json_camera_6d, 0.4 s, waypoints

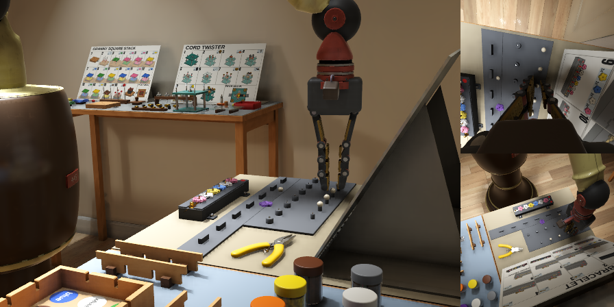R 186 43 977, 2 98 21, 97 2 -22, 15. Camera 287, -2 -98 -21
{"arm": {"position": [0.186, 0.043, 0.977], "rotation": [0.221, -0.213, 0.952, 0.975, 0.025, -0.221], "gripper": 0.015}}

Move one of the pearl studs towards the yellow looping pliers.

{"arm": {"position": [0.186, 0.051, 0.979], "rotation": [0.221, -0.213, 0.952, 0.975, 0.025, -0.221], "gripper": 0.015}}
